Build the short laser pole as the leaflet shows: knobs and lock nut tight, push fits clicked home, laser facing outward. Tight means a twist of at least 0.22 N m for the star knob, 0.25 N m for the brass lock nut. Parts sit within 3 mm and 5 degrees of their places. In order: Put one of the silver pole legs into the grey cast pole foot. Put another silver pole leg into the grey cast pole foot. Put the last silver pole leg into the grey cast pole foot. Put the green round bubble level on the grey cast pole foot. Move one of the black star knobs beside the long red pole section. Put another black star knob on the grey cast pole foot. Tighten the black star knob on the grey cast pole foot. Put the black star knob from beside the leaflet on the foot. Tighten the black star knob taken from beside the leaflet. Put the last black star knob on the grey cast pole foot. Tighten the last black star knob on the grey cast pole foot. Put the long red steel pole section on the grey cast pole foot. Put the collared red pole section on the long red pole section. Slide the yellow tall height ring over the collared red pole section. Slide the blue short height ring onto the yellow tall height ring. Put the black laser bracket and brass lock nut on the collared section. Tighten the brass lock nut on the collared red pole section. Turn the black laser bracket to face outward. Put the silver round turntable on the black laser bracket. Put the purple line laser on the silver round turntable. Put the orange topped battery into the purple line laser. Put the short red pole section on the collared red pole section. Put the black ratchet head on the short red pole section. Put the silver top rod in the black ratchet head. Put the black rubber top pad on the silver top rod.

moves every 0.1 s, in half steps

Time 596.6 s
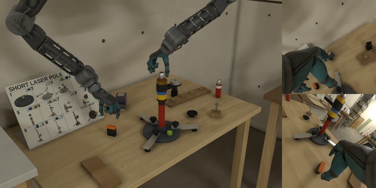C526 R459674567500600500592500461044t515504625i515583625m506543574r490541566e381557551 L517635602501600500574499432078t515500624i524407626m506406626r490460566e598549629

R503520498498502501500 L428538554501476502500
R502522499t500503500 L428540552500476500500
R502524499 L430542553500474500500
R501524497m500499500 L428542552498474501500
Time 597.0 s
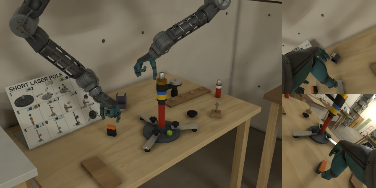C526 R459678566500600500592500461041t515508625i515584625m506544574r490540566e384559552 L501644614500600501585500447078t515500624i524407626m506406626r490460566e590556636

R501522497 L428542552498476501500
R499522498 L430542553500476500500
R497522499 L431544552500474500500
R500522500500502500500 L435548550498474501500
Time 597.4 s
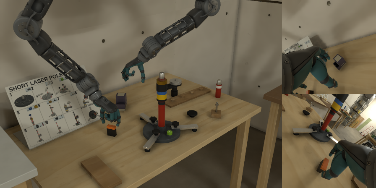C526 R459683566500600500592500461040t515509625i515584625m506543574r490540566e387562552 L485653625500600501594500465078t515500624i524407626m506406626r490460566e579563644

R502522499 L436552549498476501500
R501520502 L439554545500476500500
R500514500 L440558540500474500500
R500508500 L448554534498478501500
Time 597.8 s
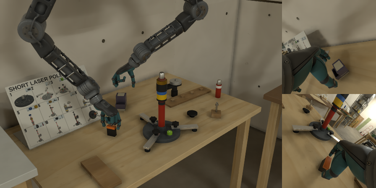C526 R459687566500600500592500460040t515509625i515584625m506543574r490540566e391565552 L472665635500600501599500483078t515500624i524407626m506406626r490460566e566568651

L462540526498484501500
L478524514500490500500
L492510505
hold
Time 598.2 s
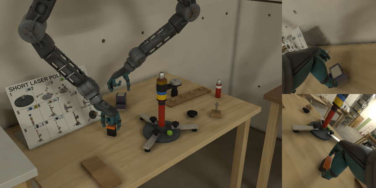C526 R459688566500600500592500460040t515509625i515584625m506543574r490540566e391565552 L466672639500600500600500491078t515500624i524407626m506406626r490460566e558569654

hold
hold
hold
L502510499t500498500m500501500
L501520497t501491501i499504501m500504500r500500499
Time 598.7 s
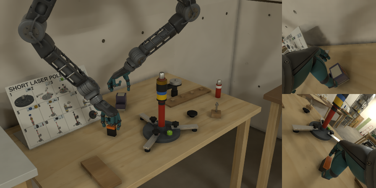C526 R459688566500600500592500460040t515509625i515584625m506543574r490540566e391565552 L466672639500600500600500491078t515500624i524407626m506406626r490460566e558570654

L502530496500498500500t500497500i500501500m500501499r500499500
L505536497t500491500i500505500m500505499r500500498
L503540498t500501499i500501499m500502500r500500501
L501538497t500496500i500501500m500504500r500500501
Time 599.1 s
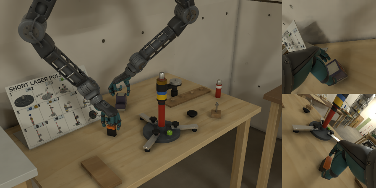C526 R459688566500600500592500460040t515509625i515584625m506543574r490540566e391565552 L467680638500600500600500492066t515492625i524411626m506411625r490460565e555572650

L500532500t500504500i500499500m500500501
L501524502m500499500
hold
L500502500
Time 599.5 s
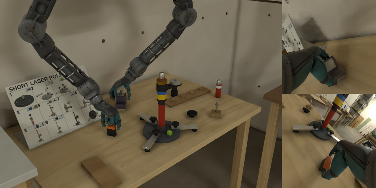C526 R459688566500600500592500460040t515509625i515584625m506543574r490540566e391565552 L467685638500600500600500492070t515495625i524411626m506411625r490460566e553574647

hold
hold
Rt500503500i500495500 Lt500496500i500504500m500505500
hold
Rt500503500i500495500 Lt500496500i500504500m500505500
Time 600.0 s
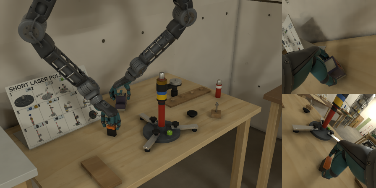C526 R459688566500600500592500460036t515511625i515580625m506543574r490540566e391565552 L467685638500600500600500492064t515493625i524414626m506414625r490460566e553574647

Rt500503500i500495500 Lt500496500i500504500m500505500
Rt500503500i500495500 Li500504500m500505500
Rt500503500i500495500 Lt500496500i500504500m500505500
Rt500504500i500495500 Lt500496500i500505500m500505500
